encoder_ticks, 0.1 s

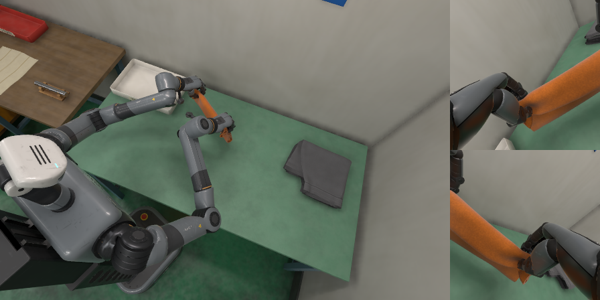R joints 44 25 -43 99 3 -89 64, 663 -73 207, 24 -5 -97, 95 -21 25, 10, tips 15 31 124, 24 57 125, 6 58 126, -13 52 122. L joints 41 33 -30 95 25 -66 31, 716 138 205, 24 -5 -97, -95 20 -24, 10, tips 19 -37 122, 25 -63 125, 6 -63 125, -13 -57 122. Torso joints 662. Base. Camera 178 -403 1162, 38 24 -90, 65 -75 8
2548,2331,1564,3177,2077,1037,2779,10,15,31,124,24,57,125,6,58,126,-13,52,122,2513,2418,1711,3124,2335,1294,2401,10,19,-37,122,25,-63,125,6,-63,125,-13,-57,122,662,0,0,2048

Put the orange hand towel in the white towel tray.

2549,2330,1563,3175,2076,1038,2780,0,20,62,111,22,38,117,6,46,121,-13,49,120,2512,2419,1712,3123,2335,1297,2399,0,20,-58,113,23,-45,118,6,-53,121,-14,-56,121,662,1,0,2052
